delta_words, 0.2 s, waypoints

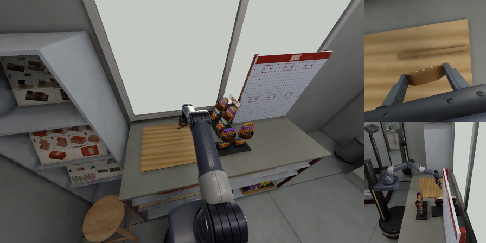R 18 751 768, -9 97 24, 94 0 35, 71. Base. Head -12 43. Camera 843, 0 68 73, 100 0 0

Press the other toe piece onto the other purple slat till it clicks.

R right 10 up 7 near 7 tipaway 0 close 11
